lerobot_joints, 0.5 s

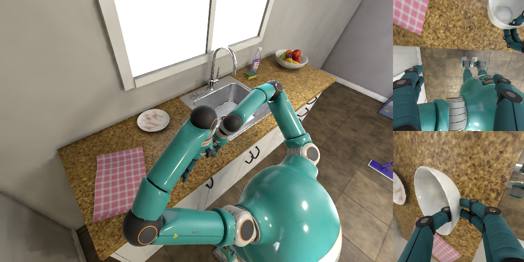R joints 150 44 -80 112 102 -84 -90, 414 52 1022, 36 8 -93, -91 -19 -37, 0, tips 0 -7 145, 12 8 145, -12 7 145. L joints 164 86 -76 114 -37 115 -13, 300 219 1159, 0 0 -100, 0 -100 0, 126, tips 0 75 145, 12 -74 147, -12 -74 147. Torso joints 356. Camera 60 464 1722, 49 -45 -74, -64 -77 5
{"right_j1.pos": 150.2, "right_j2.pos": 43.6, "right_j3.pos": -79.7, "right_j4.pos": 112.2, "right_j5.pos": 102.2, "right_j6.pos": -84.4, "right_j7.pos": -90.0, "right_grip.pos": 0, "right_thumb_x.pos": 0.0, "right_thumb_y.pos": -7.1, "right_thumb_z.pos": 144.5, "right_index_x.pos": 11.5, "right_index_y.pos": 7.8, "right_index_z.pos": 145.2, "right_middle_x.pos": -11.5, "right_middle_y.pos": 7.1, "right_middle_z.pos": 145.0, "left_j1.pos": 163.6, "left_j2.pos": 86.1, "left_j3.pos": -75.9, "left_j4.pos": 114.2, "left_j5.pos": -37.5, "left_j6.pos": 115.1, "left_j7.pos": -13.4, "left_grip.pos": 100, "left_thumb_x.pos": 0.0, "left_thumb_y.pos": 75.1, "left_thumb_z.pos": 145.4, "left_index_x.pos": 11.5, "left_index_y.pos": -74.1, "left_index_z.pos": 146.5, "left_middle_x.pos": -11.5, "left_middle_y.pos": -74.1, "left_middle_z.pos": 146.5, "t1.pos": 355.8}

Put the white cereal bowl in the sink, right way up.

{"right_j1.pos": 147.9, "right_j2.pos": 49.3, "right_j3.pos": -79.6, "right_j4.pos": 114.0, "right_j5.pos": 100.8, "right_j6.pos": -84.7, "right_j7.pos": -94.2, "right_grip.pos": 0, "right_thumb_x.pos": 0.0, "right_thumb_y.pos": 18.2, "right_thumb_z.pos": 128.4, "right_index_x.pos": 11.5, "right_index_y.pos": -11.8, "right_index_z.pos": 135.5, "right_middle_x.pos": -11.5, "right_middle_y.pos": -10.8, "right_middle_z.pos": 136.0, "left_j1.pos": 163.6, "left_j2.pos": 86.1, "left_j3.pos": -75.9, "left_j4.pos": 114.2, "left_j5.pos": -37.5, "left_j6.pos": 115.1, "left_j7.pos": -13.4, "left_grip.pos": 100, "left_thumb_x.pos": 0.0, "left_thumb_y.pos": 75.1, "left_thumb_z.pos": 145.4, "left_index_x.pos": 11.5, "left_index_y.pos": -74.1, "left_index_z.pos": 146.5, "left_middle_x.pos": -11.5, "left_middle_y.pos": -74.1, "left_middle_z.pos": 146.5, "t1.pos": 355.8}
